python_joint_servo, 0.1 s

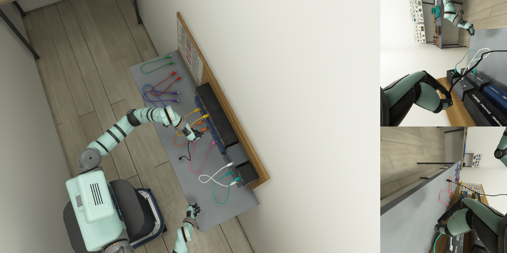R joints 20 56 -25 128 62 -58 -30, 457 -187 950, 71 -8 -70, 11 99 0, 0, tips 13 32 105, 14 47 105, 5 36 62. L joints 78 42 -19 90 103 -98 -24, 588 110 1264, 71 -2 -70, 2 100 0, 0, tips 12 -30 104, 15 -48 106, 6 -38 53. Torso joints 281. Base. Camera 332 -266 2576, 17 31 -94, 90 -43 2
right.servo_j([0.341, 0.970, -0.431, 2.236, 1.085, -1.006, -0.520])
right.gripper.move(0.000)
right.move_thumb(0.013, 0.032, 0.105)
right.move_index(0.014, 0.047, 0.105)
right.move_middle(0.005, 0.036, 0.062)
left.servo_j([1.362, 0.726, -0.334, 1.579, 1.798, -1.716, -0.422])
left.gripper.move(0.000)
left.move_thumb(0.012, -0.030, 0.104)
left.move_index(0.015, -0.048, 0.106)
left.move_middle(0.006, -0.038, 0.053)
torso.move(0.281)
base.move(0.000, 0.000, 0.000)

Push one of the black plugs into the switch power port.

right.servo_j([0.342, 0.970, -0.431, 2.235, 1.086, -1.005, -0.521])
right.move_index(0.014, 0.047, 0.106)
left.servo_j([1.260, 0.720, -0.314, 1.653, 1.750, -1.687, -0.440])
left.move_thumb(0.014, -0.045, 0.099)
left.move_index(0.016, -0.033, 0.100)
